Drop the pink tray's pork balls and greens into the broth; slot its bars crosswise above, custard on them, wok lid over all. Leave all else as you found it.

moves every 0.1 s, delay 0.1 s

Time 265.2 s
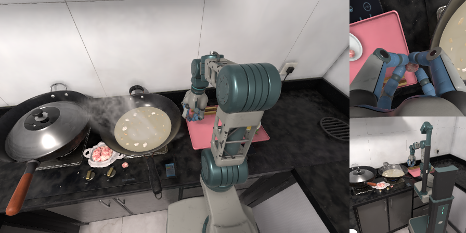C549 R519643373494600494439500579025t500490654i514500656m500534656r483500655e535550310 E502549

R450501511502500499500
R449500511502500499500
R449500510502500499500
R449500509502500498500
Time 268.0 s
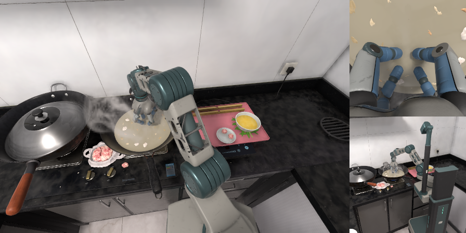C549 R461663385500600500439500579040t500471657i528500657m500531657r471500657e497566331 E502549

hold
R500499500
R500490500
R500477500t500501500i499500500m500499500r501500500
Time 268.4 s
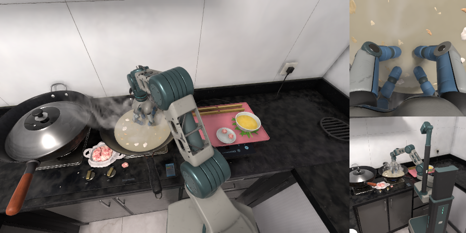C549 R461662385500600500439500579042t500470658i531500658m500530658r469500658e497566331 E502549

R503466499500499500500
R508461498500498500500r501500500
R520467497500495500500
R533477497500491500500
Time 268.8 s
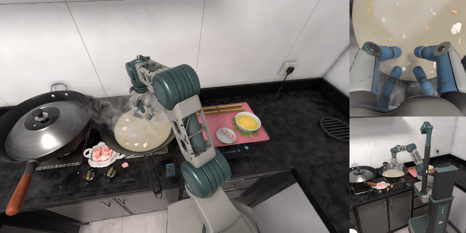C549 R464648385500600500437500577040t500471658i530500658m500530657r470500658e500562327 E502549

R544488497500488500500
R550495497499487500500
R553499496499486500500
R554500495500485499500
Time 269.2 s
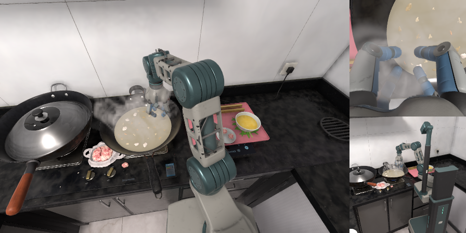C549 R483643383499600500424499565040t500471658i530500658m500530657r470500658e512556322 E502549

R555499494500485499500e527491487
R555499495499486499500
R555499496499486500500
R556500496500486500500
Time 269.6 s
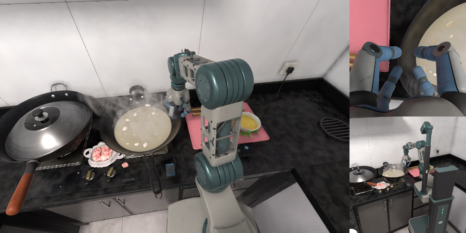C549 R507643381500600500411500546040t500471658i530500658m500530657r470500658e525552317 E502549

R556500495500486499500
R554501494500487499500
R552504494499489499500
R551507495500490500500
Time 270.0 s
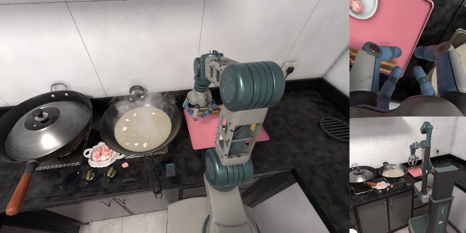C549 R530644378500600501404500528040t500471658i530500658m500530657r470500658e538550312 E502549

R548512497500493500500
R547516498500495499500
R545521499
R543524499
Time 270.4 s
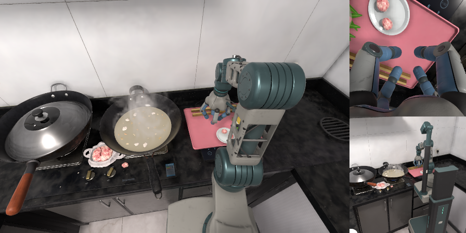C549 R551650377500600500402500517040t500471658i530500658m500530657r470500658e547551312 E502549

R536522500500500500500
R526517500
R514509500
R505503500
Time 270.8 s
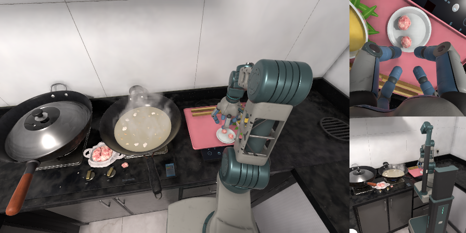C549 R565658376499600500401500517040t500471658i530500658m500530657r470500658e555552317 E502549

hold
hold
R502505495503500501500
R504511490506500501500
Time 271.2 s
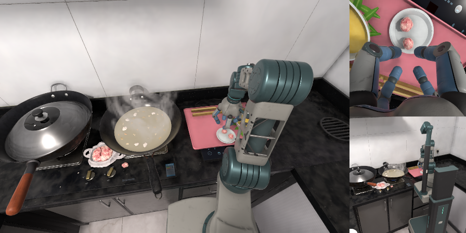C549 R565659376500600501401500517040t500471658i530500658m500530657r470500658e555552318 E502549

R506515489508500502500
R505518491508500502500
R504519494
R501518497
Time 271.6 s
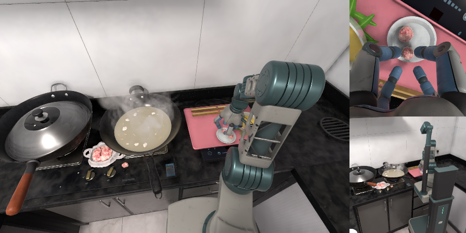C549 R568666373497599511402495517040t500471658i530500658m500530657r470500658e558551314 E502549

R500514500
R500510501
R500505500
hold
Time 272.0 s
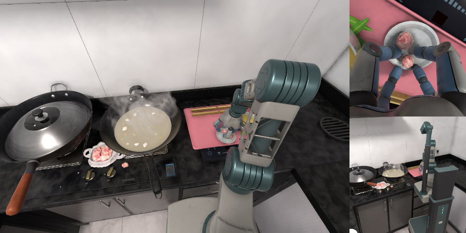C549 R568671372497599511402495517039t500471658i529500657m500529657r470500658e559553318 E502549

hold
Rt500513500i489500500m500488500r512500500
hold
Rt500508499i489500500m500489500r512500499
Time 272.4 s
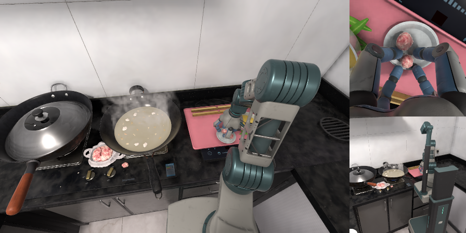C549 R568671372497599511402495517027t500478658i524500657m500524658r475500658e559553318 E502549

Rt500501499i495500500m500500499r503500499
R500496499t500505498i497500498m500494497r505500498
R500485499t500509496i493500495m500489494r509500495
R500474500t500510496i490500494m500486494r511500494
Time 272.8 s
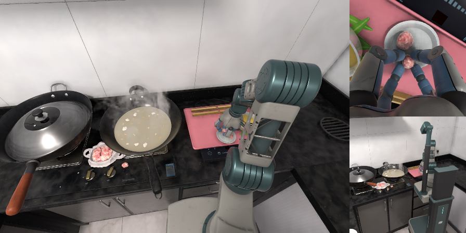C549 R568669372497599511402495517023t500480658i520500658m500522658r479500658e559553317 E502549

R500470500t500507497i492500496m500489495r509500496
R500477501t500507497i491500496m500487494
R500490500t500508497i490500496m500486494r509500496
Rt500509496i490500495m500485493r510500495
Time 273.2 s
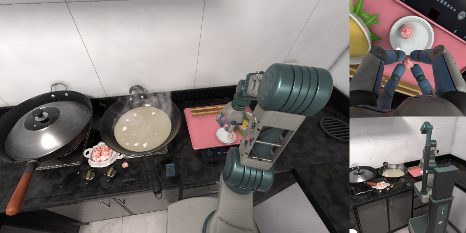C549 R568659372497599512402495517022t500481658i520500657m500522658r480500657e557550309 E502549

Ri489500495r511500495
Rm500486494
R494496501
R484490501
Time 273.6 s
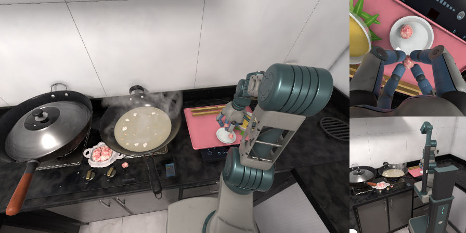C549 R568659372497599511402495517021t500482658i519500657m500522658r480500657e557550309 E502549

R471483502
R460478503i489501495
R454477504
R451478503
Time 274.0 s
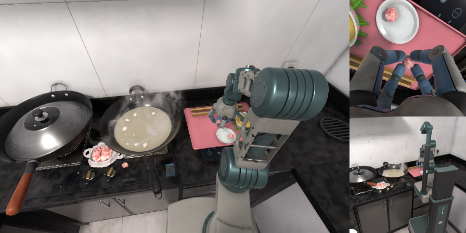C549 R554651373497599512402496517021t500482658i519500657m500522658r481500657e552549305 E502549

R450482502
R449487503498500500500
R448492503
R446496504498500500500i489501494m501485493r510501495
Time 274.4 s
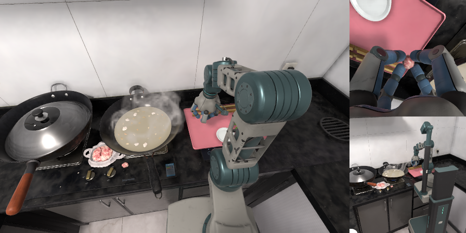C549 R532644375498599510402496517021t500482658i519500657m500522658r481500657e543549303 E502549

R444499503498500500500i489501494m501485493r510501495
R443501502497500500500i489501495m501485493r510501496
R444501502497500500500i489501495m501485493r510501496
R446500503498500500500i489501495m501485493r510501496
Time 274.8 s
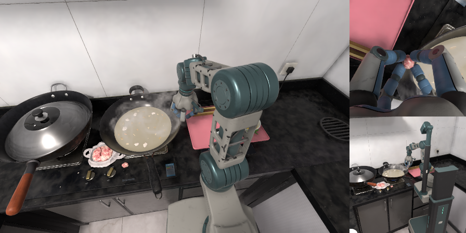C549 R508644376499600506402497518021t500482658i519500657m500522658r481500657e533550308 E502549

R446500504498500500500i489501495m501485493r510501495
R445501505498500500500i489502495m501485493r510502495
R446502505498500500500i489502495m501485493r510502495
R448502504498500500500i489502495m501485493r509502496
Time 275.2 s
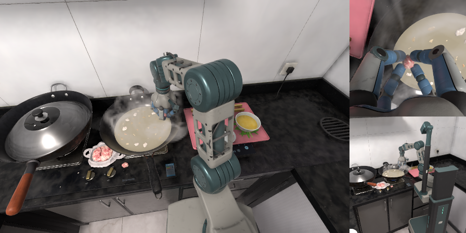C549 R484644378499600503402499518021t500482658i519500657m500522658r481500657e519553316 E502549

R455507503498499500500i489502495m501485493r509502496
R466515502i489502495m501485493r509502496
R479525502500500500500i489502495m501485493r509502496
R490534501i489502495m501485493r509502496
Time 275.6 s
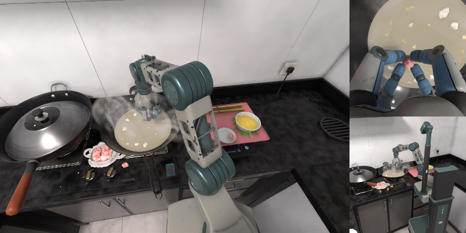C549 R467649379500600500402500517021t500482658i519500657m500522658r481500657e507558323 E502549

R496536500i489502495m501485493r509502496
R499529500i489502495m501485493r509502496
R500518500i489502495m501485493r509502496
R501508500i489502495m501485493r509502496
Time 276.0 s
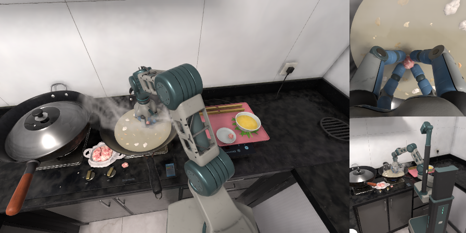C549 R465662379500600500402500518021t500482658i519500657m500522658r481500657e502562327 E502549

Ri489502495m501485493r509502496
Rt500508497i489502495m501485493r509502496
Ri489502495m501484493r509502496
Rt500504498i494501498m501492497r505501498
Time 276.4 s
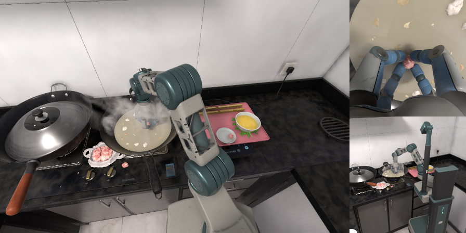C549 R465663379500600500402500518021t500482658i519500657m500522658r481500657e501563328 E502549

Rt500500499i499500500m500501500r501500500
Rt500498500i502500500m500502500r498500500
Rt500496500i504500500m500504500r496500500
Rt500488500i511500500m500509500r489500500
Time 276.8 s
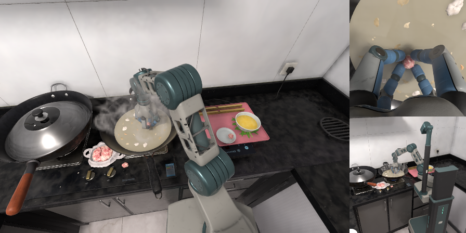C549 R465663379500600500402500518025t500480658i521500657m500524658r479500657e502563328 E502549

Rm500508499
Rt500494500i506500500m500504499r494500500
hold
R500493500m500499500
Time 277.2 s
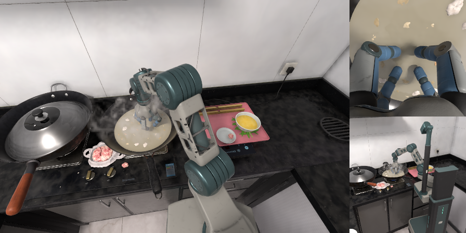C549 R465663379500600500402500518043t500469658i530500657m500531657r470500658e502563328 E502549

R500482499
R502471499t500501500i499500500m500498500r501500500
R507463499m500499500
R516464499
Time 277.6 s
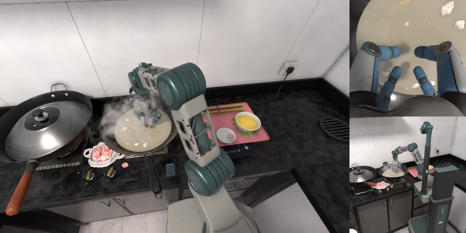C549 R465654379500600501402500518041t500470658i530500657m500530657r470500657e503560326 E502549

R526473497
R536484496
R545492496e525489487
R550497496
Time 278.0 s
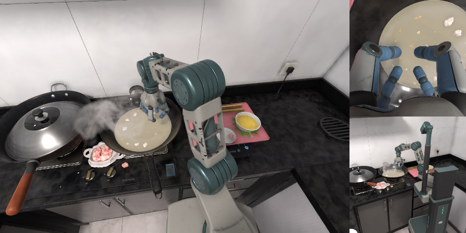C549 R478644378500600501402500518040t500470658i530500657m500530657r471500657e512555320 E502549

R551499495
R551500495
R551499495
R551499494
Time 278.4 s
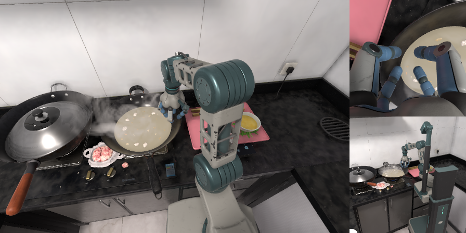C549 R500644375500600501402499518040t500470658i530500657m500530657r471500657e524551314 E502549

R551500493
R551501492
R550501492
R550503493
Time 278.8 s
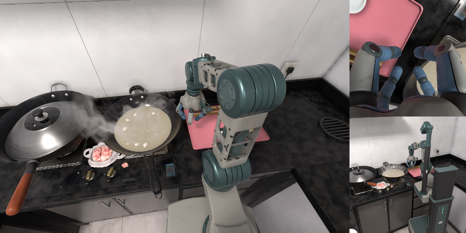C549 R522644372500600501402500517040t500470658i530500657m500530657r471500657e535550308 E502549

R549506494
R547509495
R545511497
R544514497
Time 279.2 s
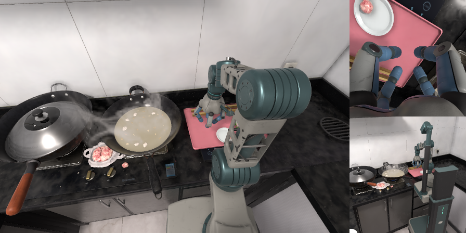C549 R543647369500600500402500518040t500470658i530500657m500530657r471500657e544549305 E502549

R544516497
R544518497
R544518497
R538516496
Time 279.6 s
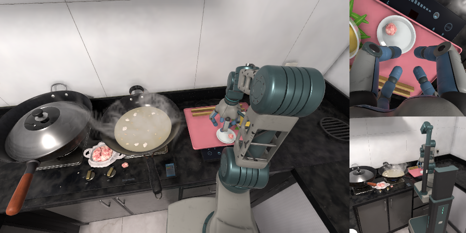C549 R562654368500600500402500518040t500470658i529500657m500530657r471500657e552550307 E502549

R530513497
R519509498
hold
hold
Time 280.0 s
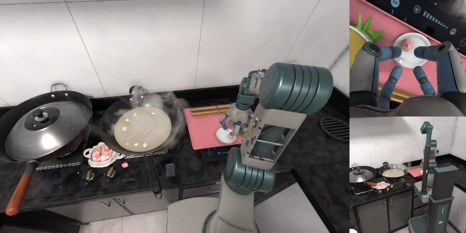C549 R573659367500600500402500518040t500470658i529500657m500530657r471500657e559551311 E502549

hold
hold
R502505498498500497500
R503510496497500494500
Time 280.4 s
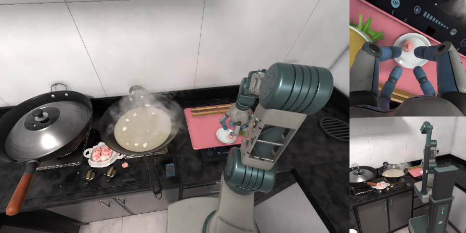C549 R573659367501600500402501518040t500470658i529500657m500530657r471500657e559551311 E502549

R503515495497500493500
R503518494497500493500
R502518496498500495500
R500517499
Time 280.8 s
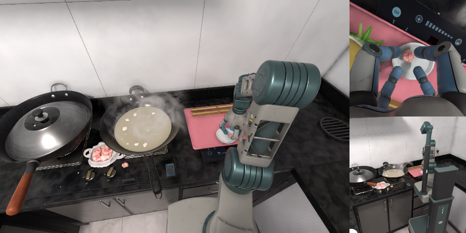C549 R575666364510599495402511517040t500470658i529500657m500530657r471500657e557552315 E502549

R500514500
R500510500
R499505501
hold
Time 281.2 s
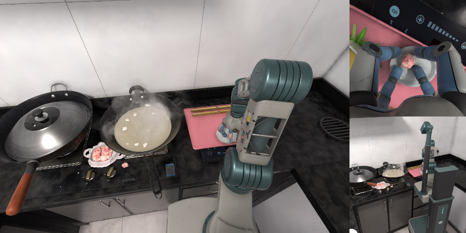C549 R575671365511599495402512517040t500470658i529500657m500529657r471500657e557553320 E502549

hold
R501502500t500506500i495500501m500496501r506500500
Rt500513500i489500501m500490501r512500500
Rt500513500i489500500m500490501r512500500
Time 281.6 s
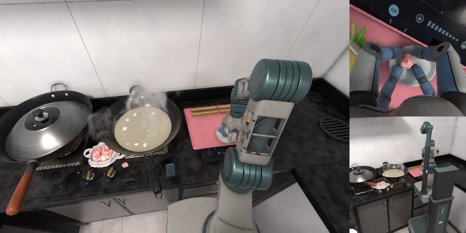C549 R575671365511599495402511517033t500474658i527500658m500526657r474500658e557553320 E502549

Rt500506500i494500500m500494501r505500500
R498501500t500502498i496500498m500498498r503500498
R499491500t500505497i492500496m500493496r508500496
R500479500t500509496i487500494m500489494r512500494
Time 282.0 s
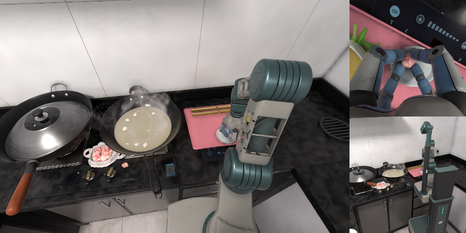C549 R575671364511599495402512517023t500479658i521500658m500521658r479500658e557553320 E502549

R500471499t500509496i487500494m500488494r513500494
R500472499m500488494
R501482500
hold
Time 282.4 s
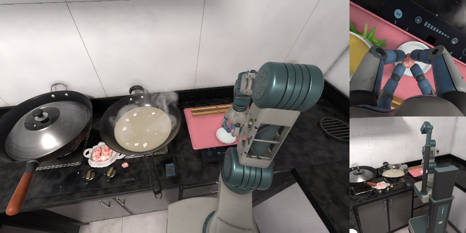C549 R575659364511599495402512517021t500480658i520500658m500520657r480500657e556551312 E502549

R500500500
hold
hold
hold
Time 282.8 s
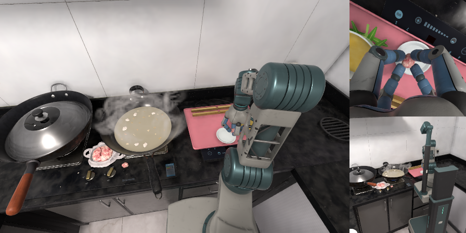C549 R575659364511599495402512517021t500480658i520500658m500520657r480500657e556551311 E502549

R489494502
R477488503
R464484504
R457483505
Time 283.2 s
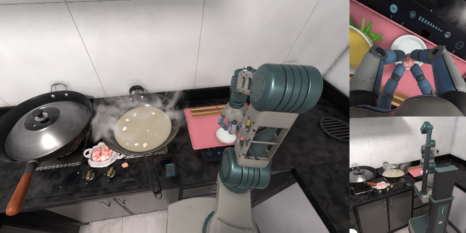C549 R568655365511599495402512518021t500480658i520500658m500520657r480500657e553550310 E502549

R454482506
R453483506
R452486506e478500499
R451488505500500501500e478500501
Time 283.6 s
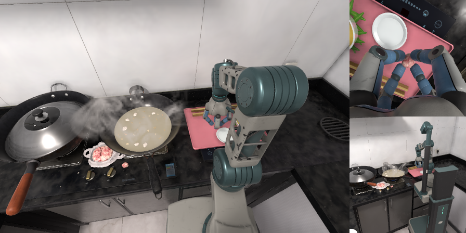C549 R548648368511599495402512517021t500480657i520500658m500520657r480500657e545550307 E502549

R451491504500500502500e480500501
R451493502
R450495502500500502500
R448497503501499503500
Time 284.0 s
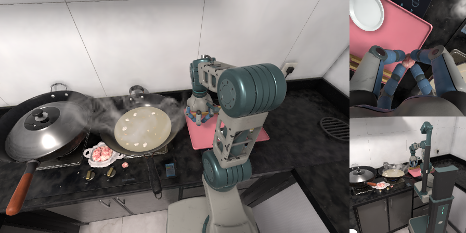C549 R527644369510599495402510518021t500480657i520500658m500520657r480500657e536550308 E502549

R449498503501500503500
R450499503501500503500
R449499503501500503500i487501493r512501494
R448499502502500503500
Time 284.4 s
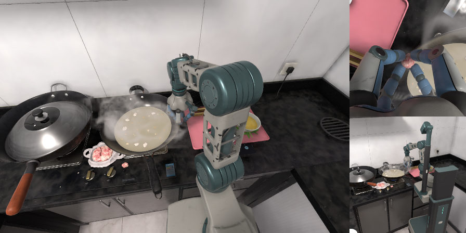C549 R504643371506600497402507518021t500480657i520500658m500520657r480500657e527551311 E502549

R448500502502500503500
R450501503501500503500
R453503503501500503500
R457506503
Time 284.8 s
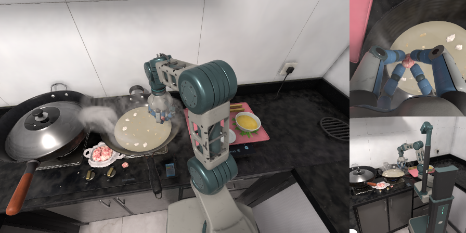C549 R482644372503600499402503518021t500481657i520500657m500520657r480500657e516553315 E502549

R467514502501500502500
R477522502501500502500
R489530501i488501494r512501494
R497534499
